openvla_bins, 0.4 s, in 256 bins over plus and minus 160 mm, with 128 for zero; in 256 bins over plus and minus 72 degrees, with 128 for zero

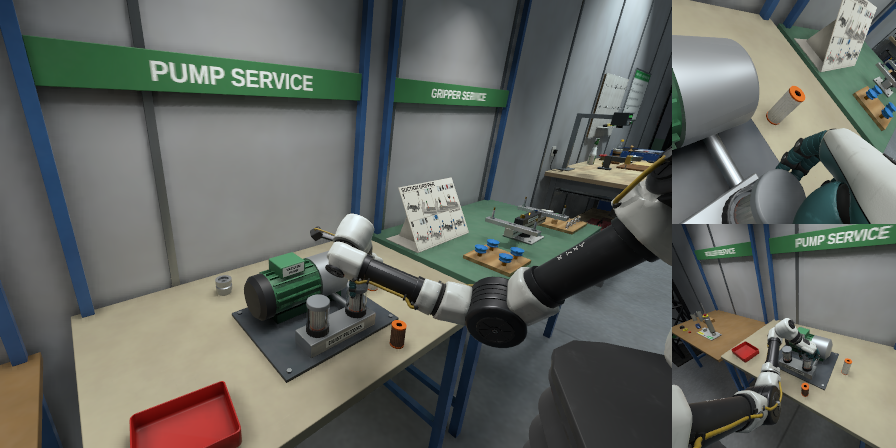R 59 169 873, -5 93 36, 40 -31 86, 49, tips 17 14 125, 23 79 126, 6 77 125, -10 43 56, -22 42 51. Base. Camera 593, 4 -94 -35

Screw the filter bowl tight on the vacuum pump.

128 128 128 128 136 131 90 127 129 127 128 128 128 128 129 128 128 128 128 128 128 128 128 128 128
